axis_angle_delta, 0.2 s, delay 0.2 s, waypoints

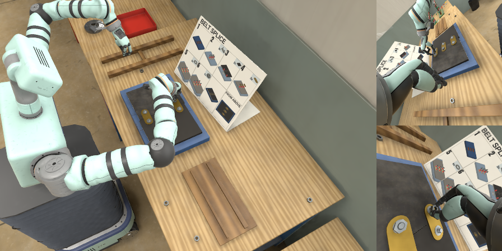R 590 15 919, 0 0 -100, 86 50 0, 5, tips 14 27 105, 13 52 106, 5 38 54. L 470 271 1004, -1 1 -100, -42 91 1, 0, tips 11 -41 102, 17 -35 103, 3 -39 104. Base. Camera 290 -717 1887, 25 50 -83, 90 -44 0

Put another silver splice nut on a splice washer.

right position: 0.2 -0.1 -0.4; rotation: 0.09 -0.30 0.95 0.5; gripper: 0.0; thumb: -0.1 0.8 -0.3; index: 0.1 -0.8 -0.3; middle: 0.0 -0.1 0.0
left position: 0.1 -0.1 0.1; rotation: -0.29 0.07 0.95 0.5; thumb: 0.3 -0.6 -0.2; index: 0.0 0.2 -0.1; middle: 0.1 0.3 -0.2
base: 0.0 0.0 0.0
